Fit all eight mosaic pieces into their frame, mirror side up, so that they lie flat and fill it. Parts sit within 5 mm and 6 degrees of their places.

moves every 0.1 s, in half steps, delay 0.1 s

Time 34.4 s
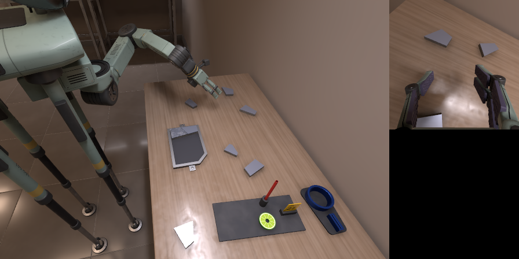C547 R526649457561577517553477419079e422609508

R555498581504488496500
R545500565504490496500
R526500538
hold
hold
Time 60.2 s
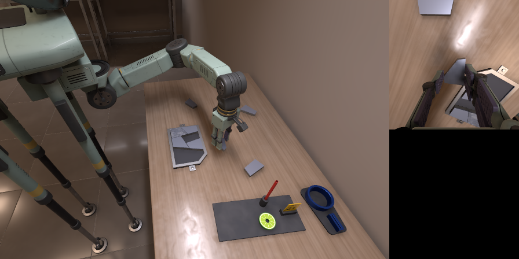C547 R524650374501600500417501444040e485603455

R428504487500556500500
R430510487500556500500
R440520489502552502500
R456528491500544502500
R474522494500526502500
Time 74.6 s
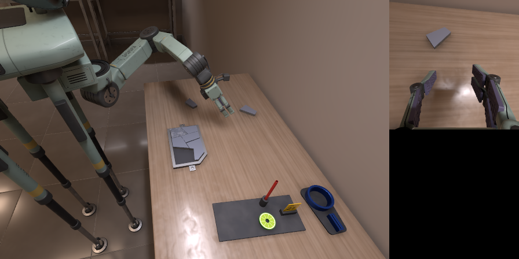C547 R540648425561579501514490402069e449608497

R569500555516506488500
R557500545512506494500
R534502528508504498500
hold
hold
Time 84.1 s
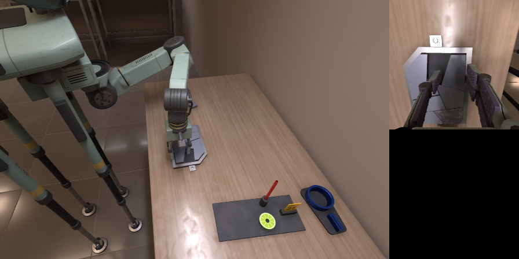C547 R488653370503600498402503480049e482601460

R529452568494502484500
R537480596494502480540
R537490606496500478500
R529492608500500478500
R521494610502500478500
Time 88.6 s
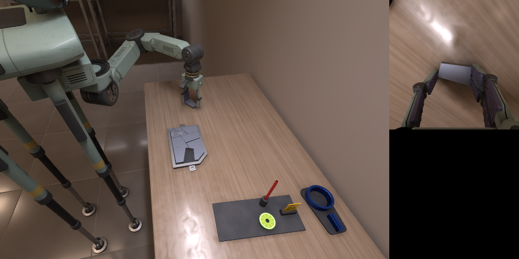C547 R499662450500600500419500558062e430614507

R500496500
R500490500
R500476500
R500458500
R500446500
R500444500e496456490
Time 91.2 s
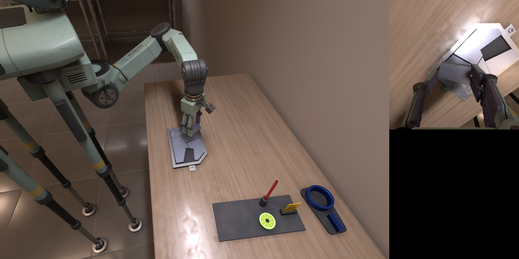C547 R500650390500600501454500411062e471596473

R485504420498432500500e547510437
R485508422500434500500e539500438
R487522434500440500500e531504446
R489530448500446498500e529520458
R494522472498466498500e520524480
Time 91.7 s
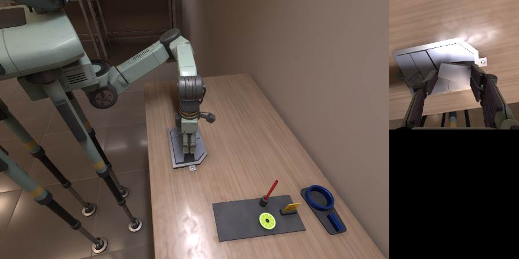C547 R496654370500600501515501401062e482598458

Re508514496
hold
R498500500
hold
R500504498
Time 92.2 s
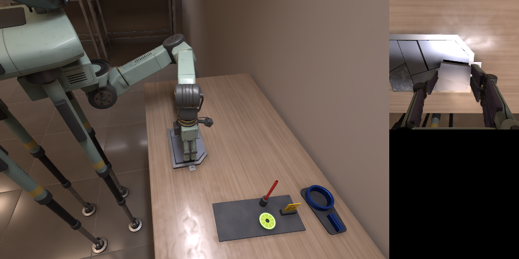C547 R496655368500600500520500402062e483600458

R500510498500502500500
R500514498
R500514500
R500514500
R500512500
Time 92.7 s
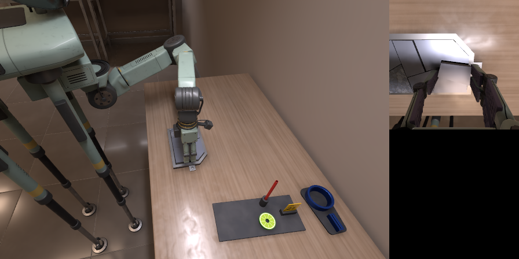C547 R495658368500600500519500402062e483601457

R500508500
R500504500
hold
hold
R500502500500500500510
R500502500500500500507
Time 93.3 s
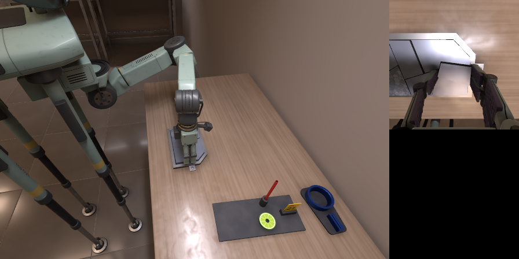C547 R495659368500600500519500402063e484602457

hold
hold
R500484502498504498500
R500458502496510494500
R498442504494518488500
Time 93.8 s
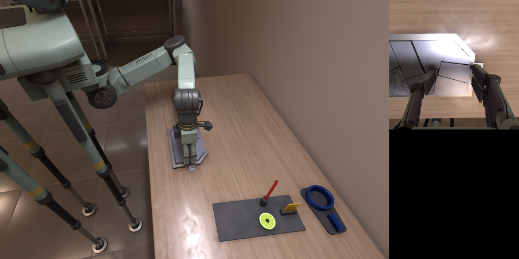C547 R496656368502600499516499401070e483600458

R496444510494526484500
R492454522494530482540
R488462530494530480540
R486468534496528480540
R486468536498528480540
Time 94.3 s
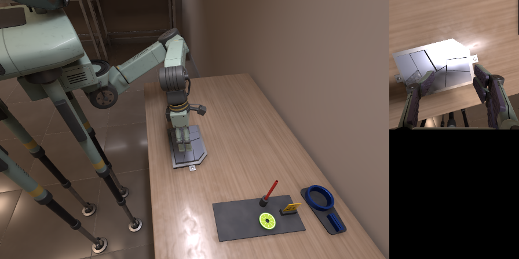C547 R493644374518598491490493401084e476598469

R484468536500528480536
R484468536500528478500e471512544
R486468536502528478500e471514542
R486470536504526480500e470512538
R490478526504518486500
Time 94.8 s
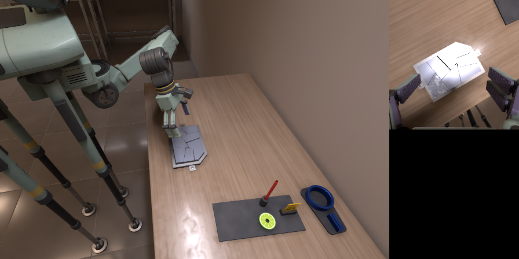C547 R489635384534593485464498407120e467600481

R496490512502508494500
R500500502502502498500
R500502500
hold
hold
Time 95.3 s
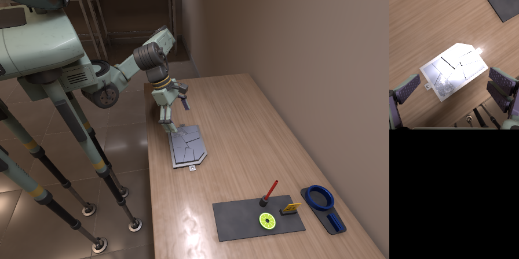C547 R488634385536592484460500408120e466601482

hold
hold
hold
hold
hold
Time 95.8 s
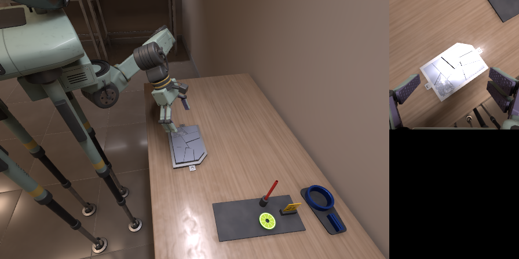C547 R488634385536592485460500408120e466601482

hold
hold
hold
hold
hold
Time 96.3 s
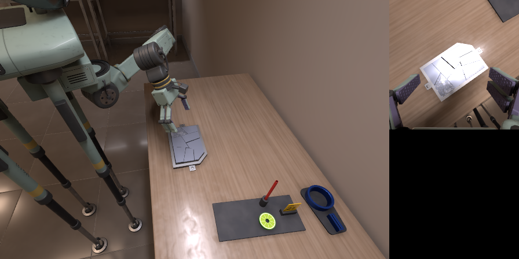C547 R488634385536592485460500408120e466601482

done
